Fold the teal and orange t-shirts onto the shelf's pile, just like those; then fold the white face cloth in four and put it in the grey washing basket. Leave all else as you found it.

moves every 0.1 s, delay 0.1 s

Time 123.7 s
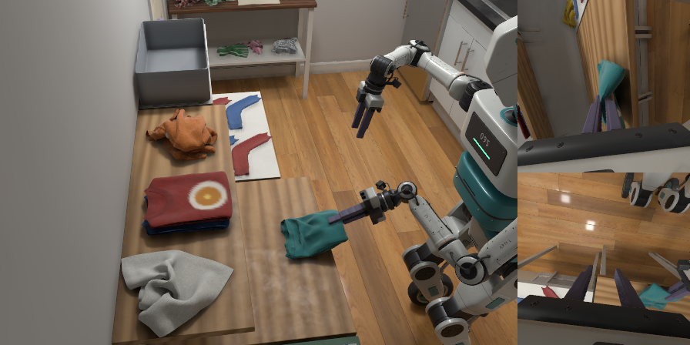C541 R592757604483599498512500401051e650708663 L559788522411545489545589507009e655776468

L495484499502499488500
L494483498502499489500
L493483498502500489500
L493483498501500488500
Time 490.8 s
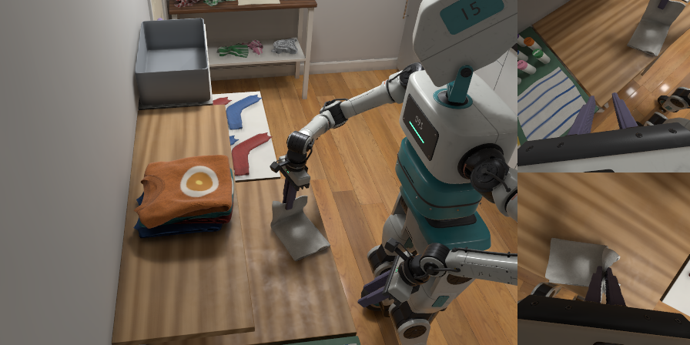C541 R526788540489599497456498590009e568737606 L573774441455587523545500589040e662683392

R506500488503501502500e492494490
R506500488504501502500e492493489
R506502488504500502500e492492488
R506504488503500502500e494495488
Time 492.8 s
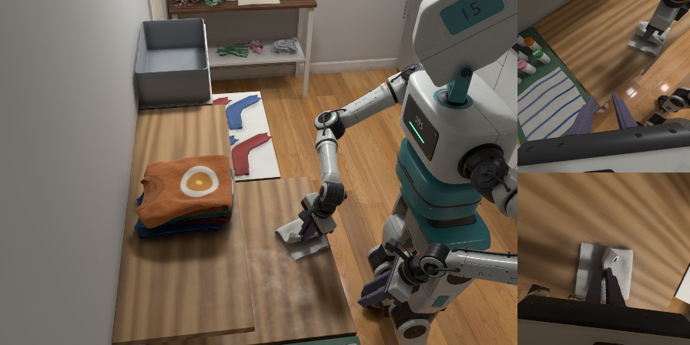C541 R538801517475594522459469586009e561730576 L573774441455587523545500589040e662683392

R501502497
R500501499
hold
hold
R500500500500500500515
R500500500500500500509
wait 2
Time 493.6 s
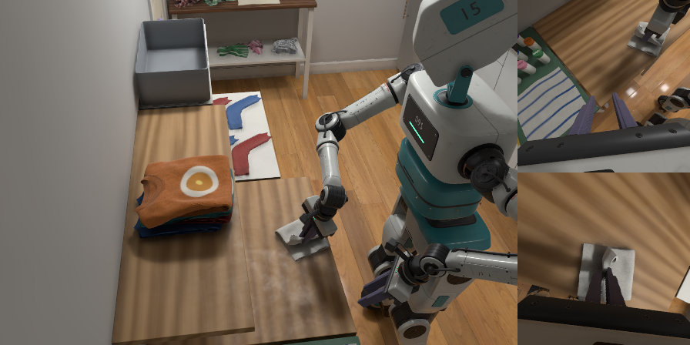C541 R538801516475594522459469586009e562730575 L573774441455587523545500589040e662683392

hold
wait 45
R500500500500500500517
R501499498
R502498496500500500528
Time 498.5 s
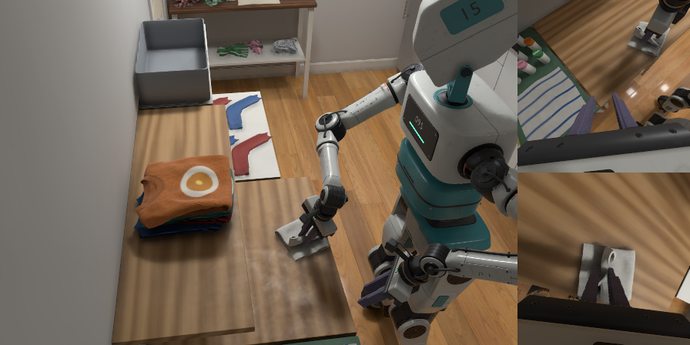C541 R538801516475594522459469586018e562730575 L573774441455587523545500589040e662683392

R503497493
R504496492500500500515
R504494492498500499500
R503492493497499498500
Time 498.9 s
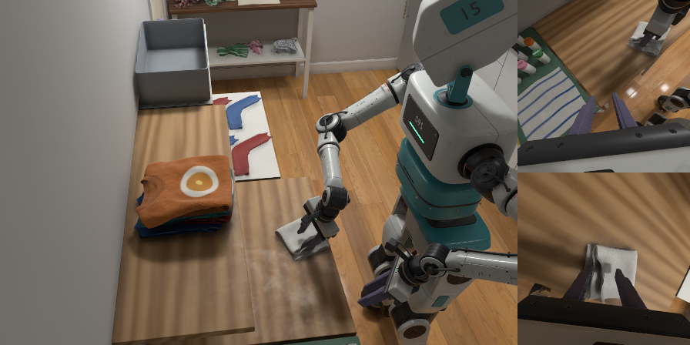C541 R540800513475595521459470586054e562730573 L573774441455587523545500589040e662683392

R503491494497499498500
R502490496497500498500
R501490498496500499500
R500490499495500499500
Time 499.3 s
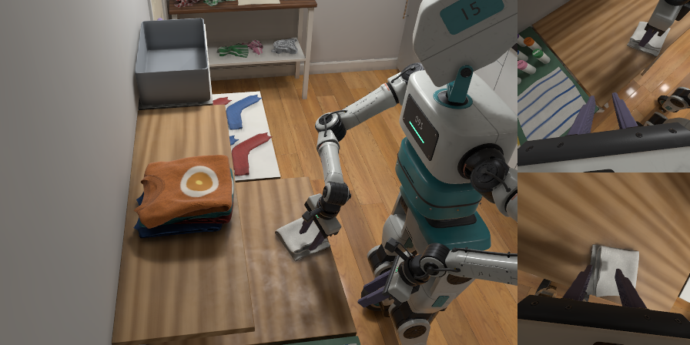C541 R541795511478596516458475587054e561728575 L573774441455587523545500589040e662683392

R500491499495500498500
R500491500496500498500
R500489500496500498500
R499489502496500498500
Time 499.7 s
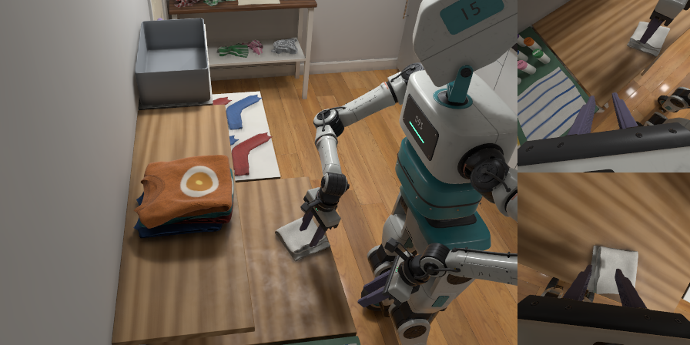C541 R541791510480598509457483589054e560728579 L573774441455587523545500589040e662683392

R498490502496500498500
R499492502497500499500
R499494502498500499500
R500497502
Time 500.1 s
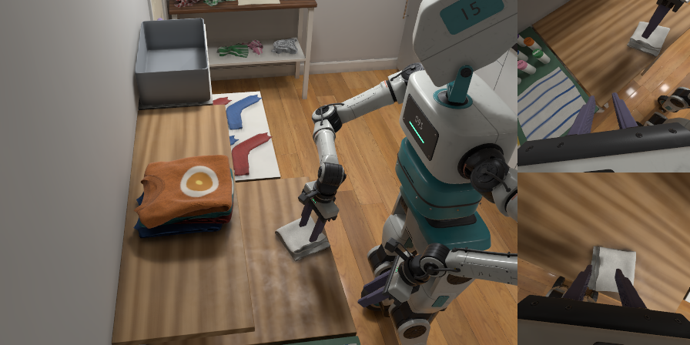C541 R540787511482598504457489589054e559727583 L573774441455587523545500589040e662683392

R500499501499500500500
hold
hold
hold
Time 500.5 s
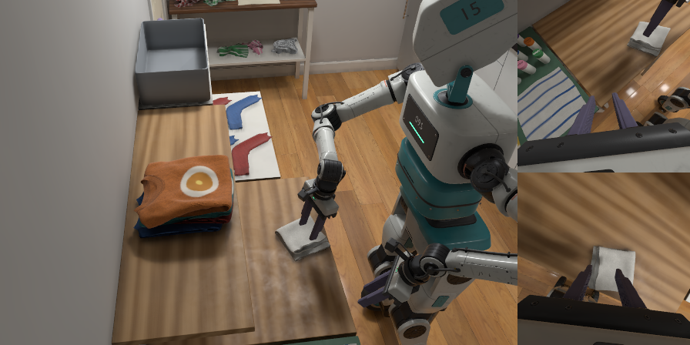C541 R540786512482598502457490590054e559727584 L573774441455587523545500589040e662683392

hold
R498502504499500500500
R496504508497499500500
R494507513494499501500
R492509519492499501500
